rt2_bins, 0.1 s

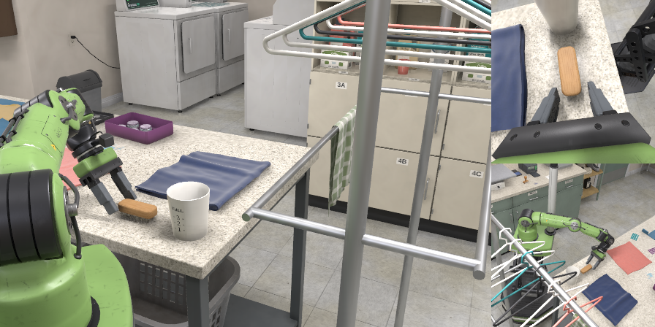R 158 477 890, 41 -40 -82, -70 -71 0, 54. Camera 117 -558 1411, 29 87 -39, 95 -31 0

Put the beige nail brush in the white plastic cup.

0 129 127 128 128 128 128 108
